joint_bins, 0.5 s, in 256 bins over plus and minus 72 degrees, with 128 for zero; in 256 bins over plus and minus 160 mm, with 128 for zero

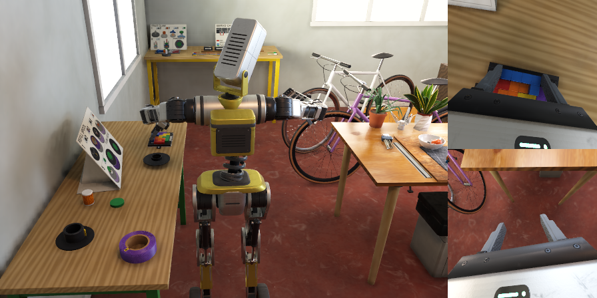R joints 62 51 -63 72 -144 90 92, 546 -491 114, 16 -57 -81, -96 -27 0, 72. L joints 64 33 -75 57 -142 93 114, 556 402 43, 1 59 -81, 100 -2 0, 80. Torso joints 448. Base. Camera -1432 131 951, 89 -6 -45, -7 -100 0

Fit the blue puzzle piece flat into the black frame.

128 128 128 128 128 128 128 167 127 126 127 125 127 125 128 164 128 128 128 128
